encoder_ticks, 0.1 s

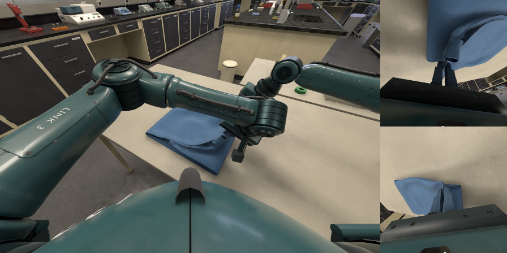R joints 89 56 -89 104 96 -69 -104, 488 -195 104, 15 33 -93, -46 -81 -37, 5. L joints 93 -13 -97 92 64 -95 71, 399 -138 98, 52 7 -85, 46 81 35, 7. Torso joints 327. Base. Head 0 48. Camera 108 0 453, 67 0 -74, 0 -100 0
3061,2684,1030,3232,3140,1259,869,5,3106,1898,944,3094,2771,967,2859,7,327,0,0,2048,2049,2594

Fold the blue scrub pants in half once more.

3040,2716,1032,3251,3135,1290,850,7,3104,1866,925,3070,2771,964,2865,4,323,0,0,2048,2049,2594
